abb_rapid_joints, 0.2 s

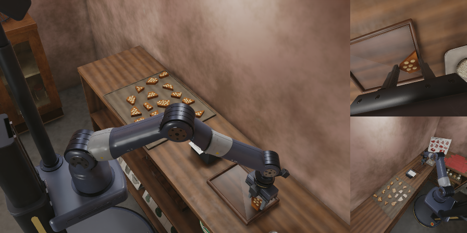R joints 36 68 45 0 67 -41, 567 -363 56, 0 0 -100, 10 -100 0, 50. Torso joints 497. Base. Camera -22 -787 1130, 35 63 -69, 87 -49 0
MoveAbsJ [35.6,67.5,45.4,-0.1,66.9,-41.1], vmax, fine, tool0;
g_MoveTo 50.2;
Set_torso [496.5];
Set_base [0.0,0.0,0.0];

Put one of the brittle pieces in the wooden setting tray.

MoveAbsJ [35.7,67.4,45.9,-0.1,66.5,-41.3], vmax, fine, tool0;
g_MoveTo 45.7;
Set_base [0.0,0.2,0.0];
